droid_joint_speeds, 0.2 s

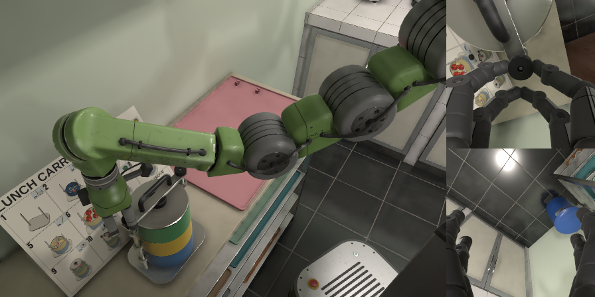R joints 32 -26 81 54 125 141 29, 409 -397 201, 0 0 -100, 42 91 0, 126, tips 18 -74 147, 18 74 147, -18 74 147, -18 -74 147. L joints 69 49 3 61 122 145 52, 285 743 244, 0 1 -100, -100 1 0, 21, tips 20 18 146, 18 -19 146, -18 -4 145, -18 5 145. Torso joints 835. Base. Camera -148 760 859, 59 -37 -72, -53 -85 0

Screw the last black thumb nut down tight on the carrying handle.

[0.00, 0.00, 0.00, 0.00, 0.00, 0.00, 0.00, 0.00, 0.000, 0.000, 0.000, 0.000, 0.000, 0.000, 0.000, 0.000, 0.000, 0.000, 0.000, 0.000, 0.01, -0.01, 0.02, 0.01, -0.03, 0.04, -0.04, 0.95, 0.000, 0.000, 0.000, 0.005, 0.000, 0.000, 0.000, 0.000, 0.000, 0.000, 0.000, 0.000, 0.000, 0.000, 0.000, 0.00]
